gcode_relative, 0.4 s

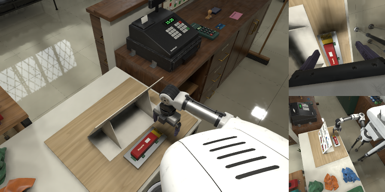R 489 -340 165, 0 0 -100, -100 -1 0, 110. Base. Camera 202 131 1004, 44 -49 -75, -75 -66 0

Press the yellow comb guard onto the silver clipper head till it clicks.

M2
